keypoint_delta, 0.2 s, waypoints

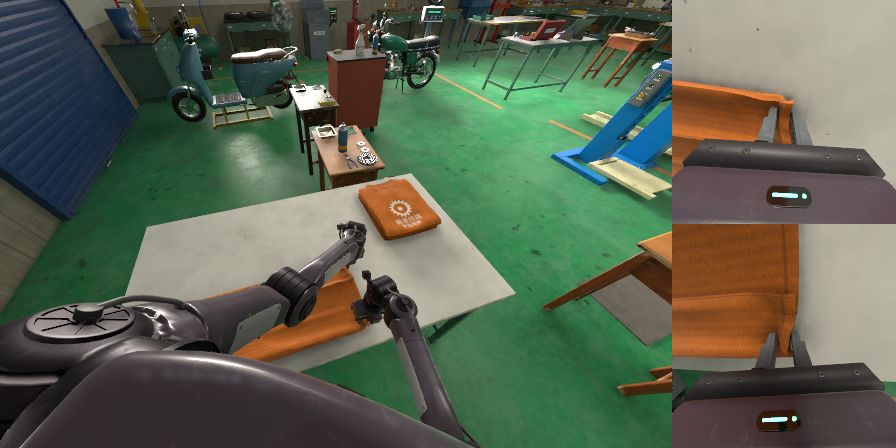R 92 786 258, -15 99 -4, 94 16 29, 21. L 30 787 461, -15 99 -4, 94 15 30, 19. Base. Head 20 49. Camera 802, 0 75 66, 100 0 0

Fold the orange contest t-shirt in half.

R499504499502499499493498497 L497504499495499498503500500 B500500500
